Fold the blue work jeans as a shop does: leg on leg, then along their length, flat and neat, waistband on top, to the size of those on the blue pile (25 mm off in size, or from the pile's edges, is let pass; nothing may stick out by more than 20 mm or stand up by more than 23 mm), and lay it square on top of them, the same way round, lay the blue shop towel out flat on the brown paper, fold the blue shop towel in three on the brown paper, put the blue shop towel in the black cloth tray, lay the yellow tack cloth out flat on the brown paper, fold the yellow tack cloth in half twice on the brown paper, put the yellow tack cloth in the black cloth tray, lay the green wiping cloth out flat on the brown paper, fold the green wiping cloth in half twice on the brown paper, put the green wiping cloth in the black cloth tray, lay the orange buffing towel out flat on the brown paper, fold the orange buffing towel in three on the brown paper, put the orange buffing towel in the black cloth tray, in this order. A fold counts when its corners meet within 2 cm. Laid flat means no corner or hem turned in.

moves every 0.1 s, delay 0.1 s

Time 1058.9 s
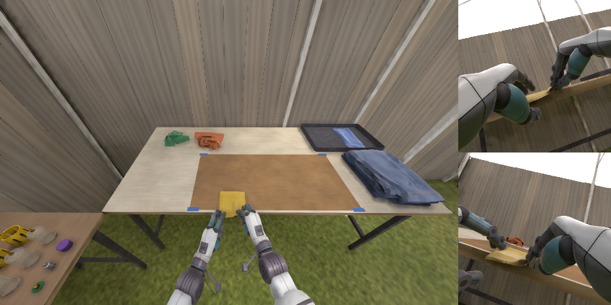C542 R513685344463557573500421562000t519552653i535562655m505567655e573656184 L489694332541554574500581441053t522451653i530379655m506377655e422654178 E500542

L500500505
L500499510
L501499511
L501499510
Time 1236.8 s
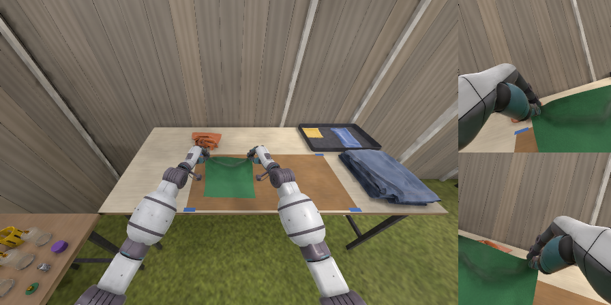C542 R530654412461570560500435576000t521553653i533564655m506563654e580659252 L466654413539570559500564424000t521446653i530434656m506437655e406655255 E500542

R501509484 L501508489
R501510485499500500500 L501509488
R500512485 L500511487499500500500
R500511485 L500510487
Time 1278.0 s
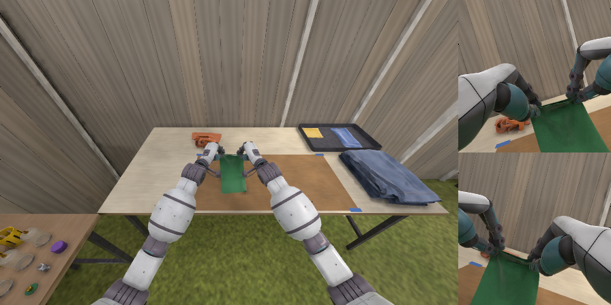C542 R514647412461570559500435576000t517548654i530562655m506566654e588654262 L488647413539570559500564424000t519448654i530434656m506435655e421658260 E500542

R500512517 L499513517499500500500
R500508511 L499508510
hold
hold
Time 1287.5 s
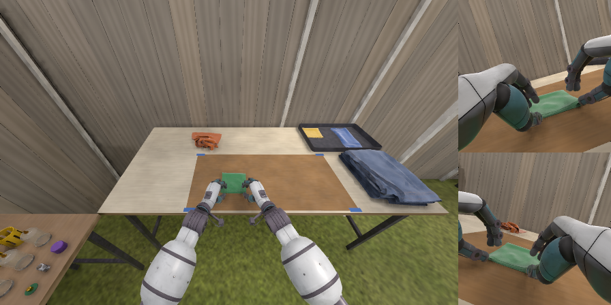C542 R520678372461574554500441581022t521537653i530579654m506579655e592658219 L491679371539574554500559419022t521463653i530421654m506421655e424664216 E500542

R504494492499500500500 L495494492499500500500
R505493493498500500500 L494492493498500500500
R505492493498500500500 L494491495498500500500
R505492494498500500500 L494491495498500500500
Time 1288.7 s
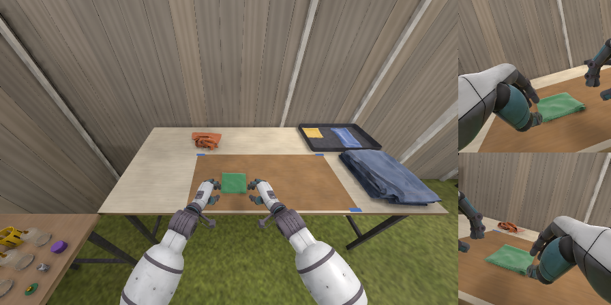C542 R527668363461578549500447585022t521537653i530579654m506579655e602653213 L483668363539578549500553415022t521463653i530421654m506421655e415661211 E500542

hold
hold
R494500505495500497500 L496499495501500500500
R489500510491501494500 L491499491502500500500
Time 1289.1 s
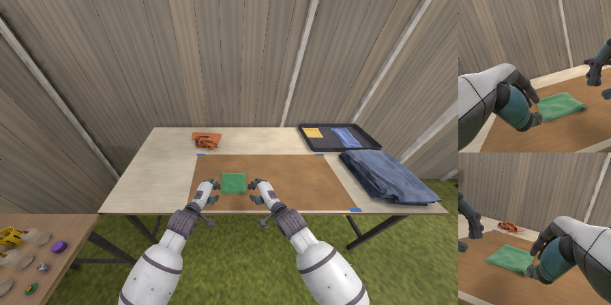C542 R527668362461578549500447585022t521537653i530579654m506579655e603653213 L483668363539578549500553415022t521463653i530421654m506421655e415661211 E500542

R487499513489501492500 L489499490502500500500
R487501512488501491500 L489499490502501500500
R487500512489500492500e493502540 L490499489502501500500
R487500511489500492500 L490499489502500500500
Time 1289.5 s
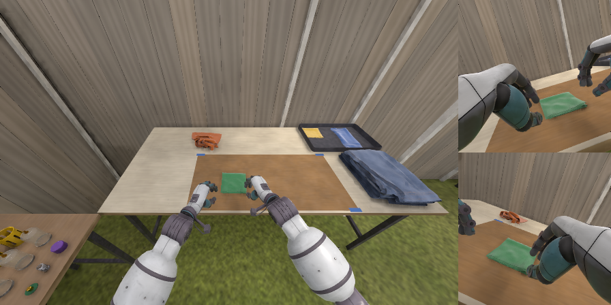C542 R522668367471588536497461592022t521537653i530579654m506579655e600655227 L479667359539577551500555417022t521463653i530421654m506421655e410659206 E500542

R487499512489501492500 L490499489502500500500
R486500512488501492500 L490499489502500500500
R486502512488500492500 L490501488503500500500
R486503512488500493500 L491502486503500500500
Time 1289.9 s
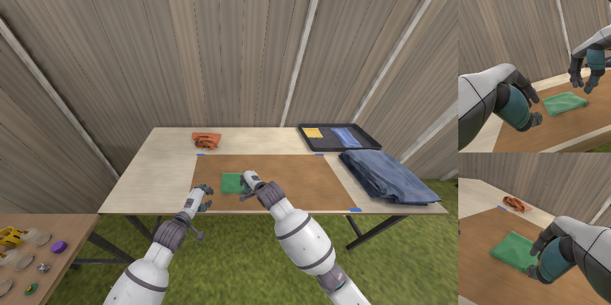C542 R517669371482596521494478597022t521537653i530579654m506579655e594656245 L474666354539575553500558418022t521463653i530421654m506421655e406656200 E500542

R486505511488500493500 L492503484503500500500
R485505511488500493500 L492503483504500500500
R484506511488500493500 L492504482504500499500
R484507511489500494500 L492505482504500499500
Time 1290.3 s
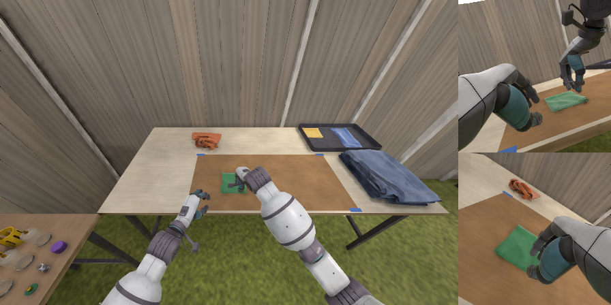C542 R511672375492600503493496600022t521537653i530579654m506579655e585655261 L470667347539572557500562421022t521463653i530421654m506421655e404653191 E500542

R485509510490500494500 L492505482505500500500
R488511509491500495500 L492506482505500500500
R492515505495500497500 L494508480505500500500
R497517502 L496509479505500500500
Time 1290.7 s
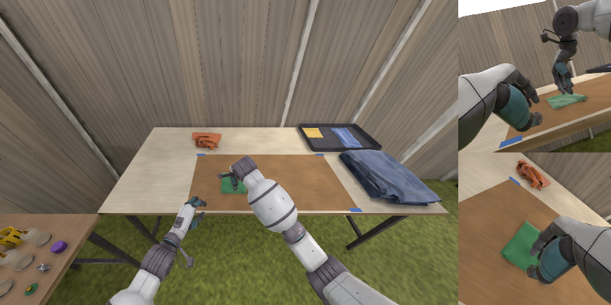C542 R505676379500599487493513599022t521537653i530579654m506579655e575653274 L467669339539568562500567426022t521463653i530421654m506421655e404649180 E500542

R500512500 L498506486
hold
R500501501
hold
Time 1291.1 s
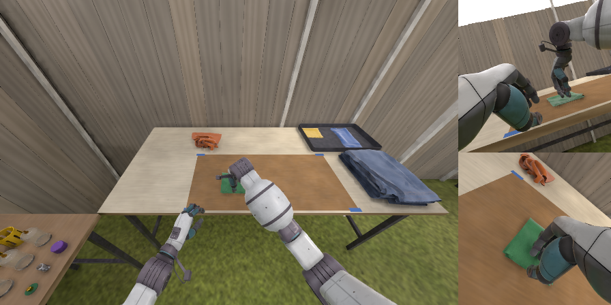C542 R504680380501599486493514599022t521537653i530579654m506579655e574653274 L465671334539565565500571429022t521463653i530421654m506421655e405646174 E500542

hold
hold
hold
R500499500
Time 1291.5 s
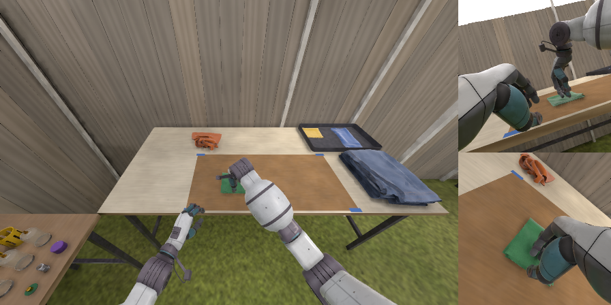C542 R504681380501599486493514599022t521537653i530579654m506579655e574653274 L466672334539565565500570429022t521463653i530421654m506421655e405646174 E500542

R500499500
hold
hold
R500502500
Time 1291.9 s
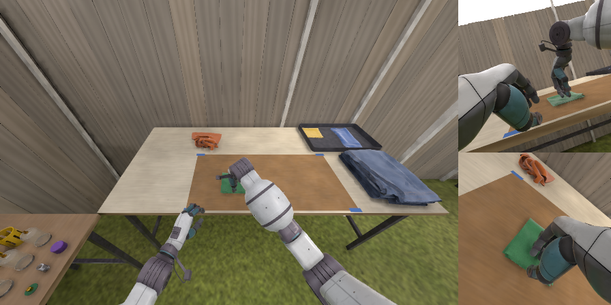C542 R504680380501599486493514599022t521537653i530579654m506579655e574653273 L466672334539565565500570429022t521463653i530421654m506421655e405646174 E500542

R500504500
R500505500
R500505500
R500504500
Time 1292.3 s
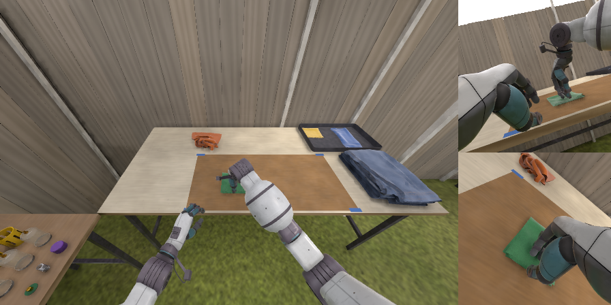C542 R504682380501599486493514599022t521537653i530579654m506579655e574653273 L466672334539565565500570429022t521463653i530421654m506421655e405646174 E500542

R501504500
hold
R500501500
hold
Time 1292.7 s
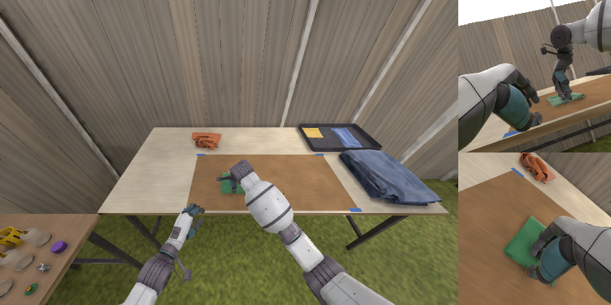C542 R505683380501599486493514599022t521537653i530579654m506579655e574654273 L466672334539565565500570429022t521463653i530421654m506421655e405646174 E500542

hold
hold
Ri500501501
hold
hold
R500501500
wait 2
R499502495
R498503490i500502500
R498503486
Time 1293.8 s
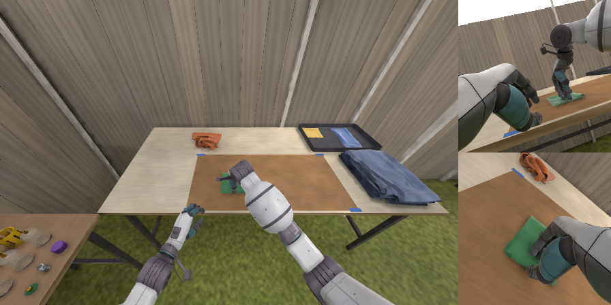C542 R504683379501599487493513599022t521537653i530579655m506579655e574654272 L466672334539565565500570429022t521463653i530421654m506421655e405646174 E500542

R498503484e505503492
R497503483
R497503484499499500500
R497503484i501500500
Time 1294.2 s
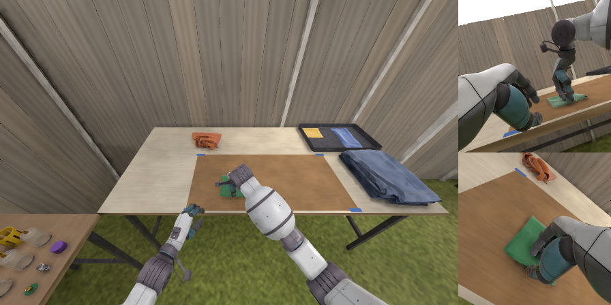C542 R503683373501599487493513599023t521537653i530580655m506579655e576655268 L466672333539565565500570429022t521463653i530421654m506421655e405646174 E500542

R498503484
R498503484i501499500
R498503485
R498503484499499499500i500499500
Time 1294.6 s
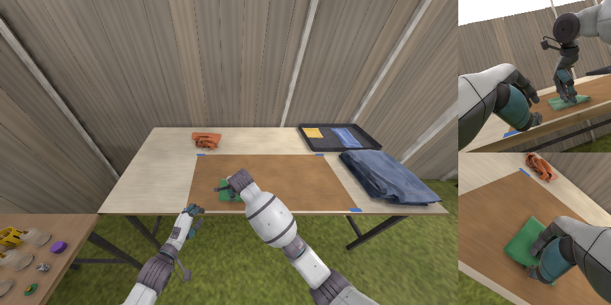C542 R502683366501599487492513599023t521537653i530580655m506579655e577657263 L466672333539565565500570429022t521463653i530421654m506421655e405646174 E500542

R498503484
R498503484i499500500
R498503484
R498503484
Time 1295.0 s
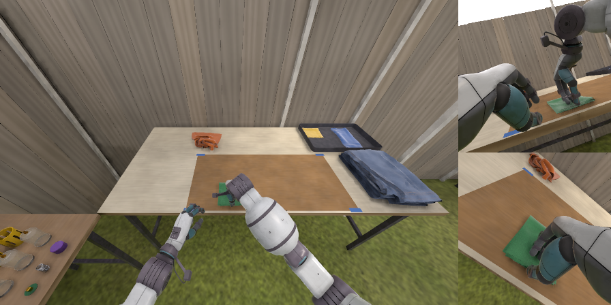C542 R501683360501599487492513599022t521537653i530579654m506579655e578658259 L466672333539565565500570429022t521463653i530421654m506421655e405646174 E500542

R498503484
R498503484
R498503484498499500500
R498503484i500501500
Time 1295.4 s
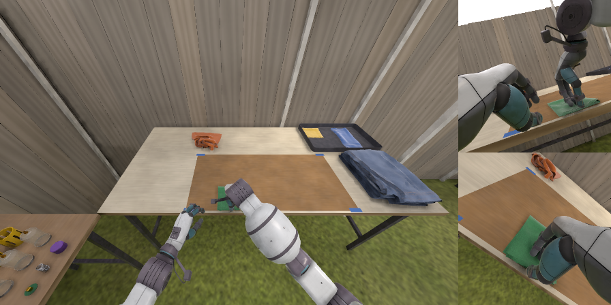C542 R500683354501599487492513599022t521537653i530579654m506579655e579659255 L466672333539565565500570429022t521463653i530421654m506421655e405646174 E500542

R498503484
R498503483
R498503484e505500491
R499503490
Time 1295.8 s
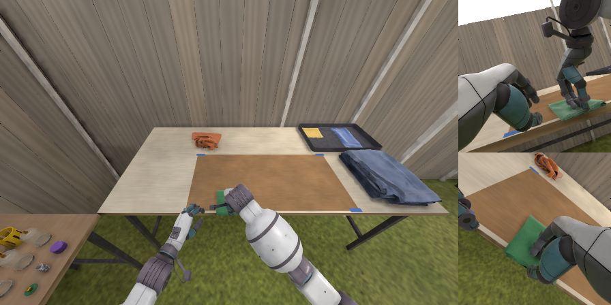C542 R500683347501599487491514599022t521537653i529579654m506579655e579660250 L466672333539565565500570429022t521463653i530421654m506421655e405646174 E500542

R500503496i501500501
hold
L500500500
hold
